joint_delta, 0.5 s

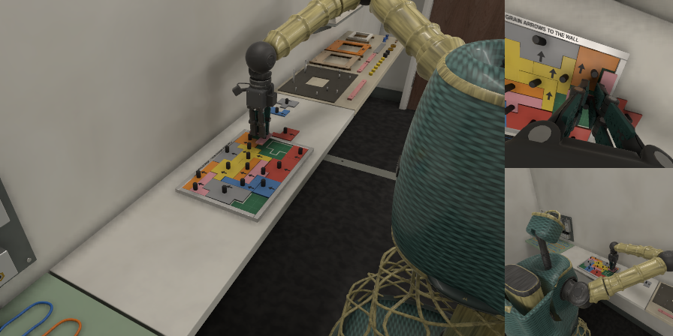R joints 120 48 58 122 103 73 -106, 616 -176 57, -1 0 -100, -12 -99 0, 12. Torso joints 505. Camera 242 836 657, 30 -76 -57, -93 -37 1

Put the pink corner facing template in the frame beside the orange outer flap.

R488498492501484486501495
